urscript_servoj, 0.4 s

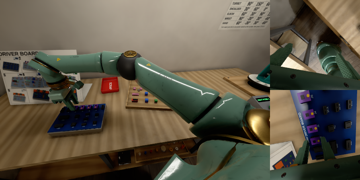R joints 110 0 -97 56 -115 107 143, 598 7 71, 0 0 -100, -85 53 0, 30. L joints 146 64 -108 103 163 -136 90, 452 360 236, 0 0 -100, 0 -100 0, 110. Torso joints 232. Base. Head -38 40. Camera 181 -51 415, 61 -47 -64, -61 -79 0
servoj([1.9153, -0.0002, -1.6929, 0.9732, -1.9991, 1.8666, 2.4950]) # right
rq_move(185) # right
servoj([2.5399, 1.1224, -1.8774, 1.7982, 2.8533, -2.3681, 1.5733]) # left
rq_move(0) # left
set_torso([0.232])
set_base([0.000, 0.000, 0.0000])
set_head([-0.6573, 0.6965])

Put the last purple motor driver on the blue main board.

servoj([1.9914, 0.1738, -1.7168, 1.1110, -1.9780, 1.9126, 2.3564]) # right
rq_move(178) # right
set_base([0.000, 0.000, 0.0001])
